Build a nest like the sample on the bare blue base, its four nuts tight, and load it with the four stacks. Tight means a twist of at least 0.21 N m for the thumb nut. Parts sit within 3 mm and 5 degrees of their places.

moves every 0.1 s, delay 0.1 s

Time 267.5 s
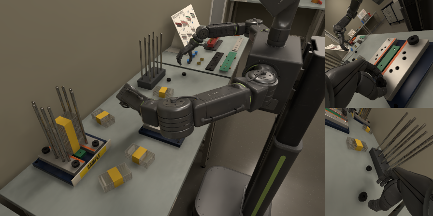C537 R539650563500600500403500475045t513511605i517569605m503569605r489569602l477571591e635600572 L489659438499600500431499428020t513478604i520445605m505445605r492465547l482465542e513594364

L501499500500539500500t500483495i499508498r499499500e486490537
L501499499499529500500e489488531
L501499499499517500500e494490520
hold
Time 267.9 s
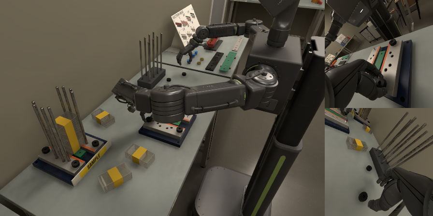C537 R539650563500600500403500475045t513511605i517569605m503569605r489569602l477571591e635600572 L489659439499600501407500464020t513478604i520445605m505445605r491464547l482465542e508591376

hold
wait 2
Lt500488497i500505499m500505498
Lt500497500i500501500m500501500
Lt500501500i500499500m500499500
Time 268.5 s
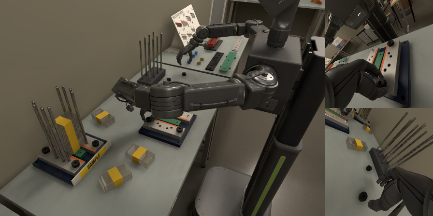C537 R539650564500600500403500475045t513511605i517569605m503569605r489569602l477571591e635601572 L489659439499600501406500467021t513479604i520445605m505445605r491464547l482465542e508590378

Lt500501500i499498500m500499500
Lt500501500i500498500m500498500
Lt500502500i500497500m500497500
Lt500506500i500493500m500493500r500500501l500500501
Lt500506500i500493500m500493500r500500503l500502504
Lt500504500r500501504l500501503
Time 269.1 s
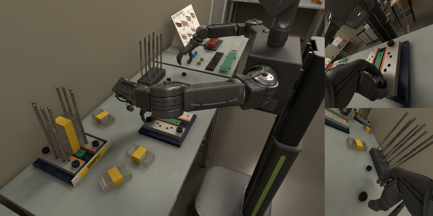C537 R539650564500600500403500475045t513511605i517569605m503569605r489569602l477571591e635601572 L489659439499600500406500467029t513483605i520440605m505441605r491464547l482465543e508590378

Lt500501500r500502506l501501505
hold
Lr500500502l501501503
Lr500500502
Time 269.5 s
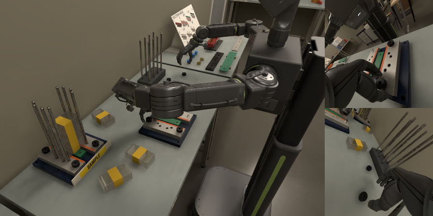C537 R539650564500600500403500475045t513511605i517569605m503569605r489569602l477571591e635601572 L489659439499600500406500467038t513486605i520435605m505436605r491466553l482467548e508590378

Ll500500501
L501500499500498500500l500500501
L501500500500489500500
L501500500500477501500
L501499499500462501500e510498472
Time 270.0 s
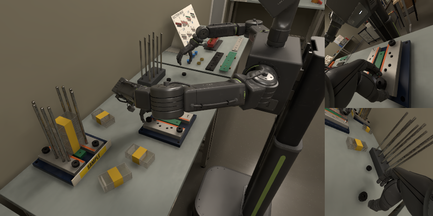C537 R539650564500600500403500475045t513511605i517569605m503569605r489569602l477571591e635601572 L489659439499600500408499461038t513486605i520435605m505436605r491466555l482467550e508590378

L501499499500450500500e515495464
L501499499501444500500e519493460
L500499499501442500500e521496460
L500499499501441500500e522499462
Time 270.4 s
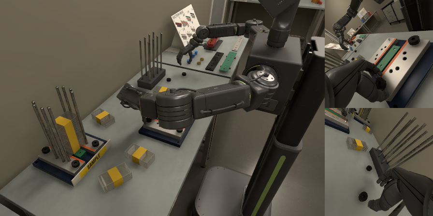C537 R539650563500600500403500475045t513511605i517569605m503569605r489569602l477571591e635601572 L489660439499600499444498417038t513486605i520435605m505436605r491466555l482467550e512589367

L500499500501442500500e521503466
L501499500501443501500e518505473
L502498501501444501500e515508479
L502498501501443501500e511514484
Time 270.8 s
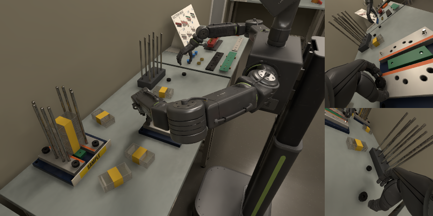C537 R539650563500600500403500475045t513511605i517569605m503569605r489569602l477571591e635600572 L489660438500600497510497401038t513486605i520436605m505436605r491466555l482467550e519589355

Re499502500 L502498501501442501500e505514493
L500498500501441502500e497512502
L499497500502441502500e489508513
L498498500501441502500e482503524
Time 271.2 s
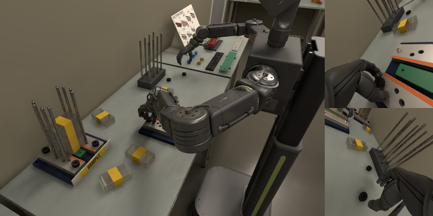C537 R539650563500600500403500475045t513511605i517569605m503569605r489569602l477571591e635601572 L490660438502600497570497429038t513486605i520435605m505436605r491466555l482467550e522593352

L499498500501442502500e476500535
Re499499500 L500499500500443502500e473491544
L502499502499445501500e470464561
L501500501498445500500e474439577
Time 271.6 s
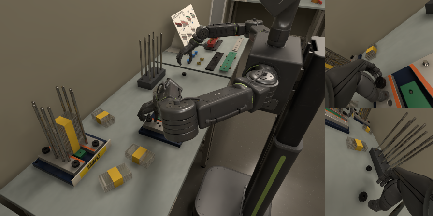C537 R539650563500600500403500475045t513511605i517569605m503569605r489569602l477571591e635600572 L490659439502600501599498490038t513486605i520435605m505436605r491466555l482467550e515593361

L499498498498444501500e483431585
L497497496497450502500e493445573
L498496496497459502500e499465555
L499497497498475501500e501482534
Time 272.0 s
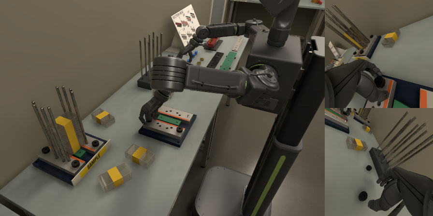C537 R539650564500600500403500475045t513511605i517569605m503569605r489569602l477571591e635600572 L490660439502600501587498549038t513486605i520435605m505436605r491466555l482467550e508574386

hold
L500499498499496500500
hold
hold
